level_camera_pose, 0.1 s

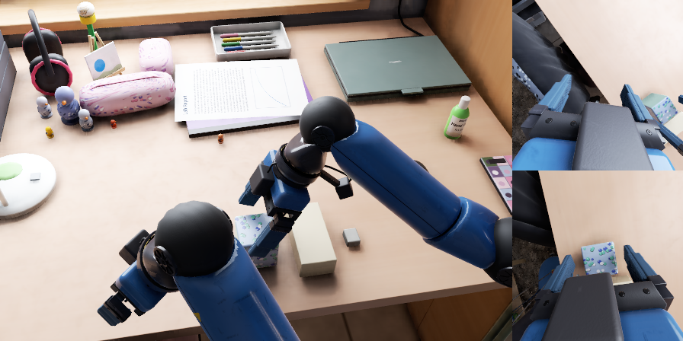R 11 666 508, -43 90 -7, -17 0 99, 94. L -141 601 354, -41 87 29, 58 0 82, 94. Camera 1512, 2 73 68, 100 -2 0
R503666377457590493483500599094 L465650339459587529558500582094

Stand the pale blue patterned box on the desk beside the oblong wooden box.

R509656375453588492483500599094
